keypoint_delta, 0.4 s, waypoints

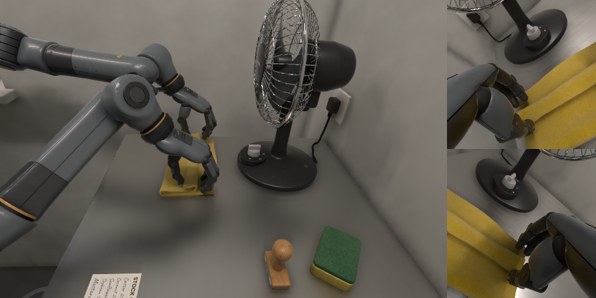R -46 369 437, 1 100 1, 100 -1 5, 34, tips 17 21 124, 26 72 124, 6 72 125, -15 72 121. L -55 368 637, 1 100 0, -100 1 -5, 30, tips 17 -24 123, 26 -70 125, 6 -70 124, -15 -70 121. Camera 403, 3 55 84, 100 -6 0

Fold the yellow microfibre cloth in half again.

R501498500564506503568473504t500499501i500500500m500501499r500500501 L501498500563506504568476504t500501500i500500500m500500500r500500500
